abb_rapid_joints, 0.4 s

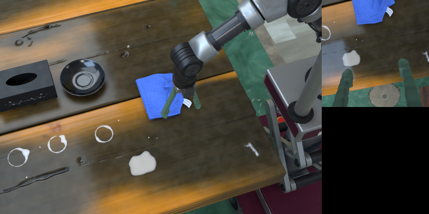R joints -84 33 8 89 -6 58 94, 45 559 1028, 0 0 -100, 0 -100 0, 96. Torso joints 200. Camera -688 908 2354, 49 -19 -85, -32 -95 2
MoveAbsJ [-84.0,33.2,8.2,88.7,-6.2,58.4,94.1], vmax, fine, tool0;
g_MoveTo 96.0;
Set_torso [200.3];

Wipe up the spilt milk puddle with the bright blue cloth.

MoveAbsJ [-78.7,35.5,7.4,91.9,-6.4,52.8,88.5], vmax, fine, tool0;
